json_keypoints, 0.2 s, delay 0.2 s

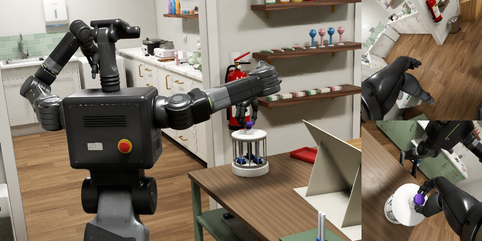R 406 -419 1097, 0 0 -100, -69 72 0, 31, tips 15 22 125, 25 69 126, 7 68 125, -10 43 56, -22 42 51. L 469 219 1310, 0 0 -100, -100 0 0, 96, tips 15 12 123, 21 -106 124, 4 -106 125, -13 -107 122, -28 -104 102. Base. Camera -1538 -547 1625, 95 20 -25, 19 -98 -7
{"right": {"points": [406.7, -419.7, 1216.9, 424.0, -437.9, 1096.8, 388.9, -400.9, 1097.0], "thumb": [15.1, 22.2, 124.5], "index": [25.1, 68.6, 125.6], "middle": [6.6, 67.8, 124.9], "ring": [-10.2, 43.3, 55.6], "little": [-21.9, 42.2, 50.7]}, "left": {"points": [469.0, 218.6, 1429.7, 411.2, 218.5, 1309.6, 527.2, 218.7, 1309.8], "thumb": [15.0, 12.0, 123.1], "index": [21.1, -105.6, 124.2], "middle": [4.0, -106.2, 125.3], "ring": [-12.6, -106.9, 121.5], "little": [-28.2, -104.4, 102.2]}, "base": [0.0, 0.0, 0.000]}

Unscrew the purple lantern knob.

{"right": {"points": [405.6, -421.9, 1216.1, 403.5, -454.7, 1096.1, 408.4, -389.2, 1096.1], "thumb": [15.1, 16.6, 124.5], "index": [24.3, 76.1, 125.6], "middle": [6.6, 77.7, 125.0], "ring": [-10.2, 41.3, 61.6], "little": [-20.9, 40.2, 55.7]}, "left": {"points": [468.2, 217.1, 1430.2, 410.4, 217.1, 1310.1, 526.4, 217.2, 1310.4]}, "base": [-0.1, -0.1, 0.000]}
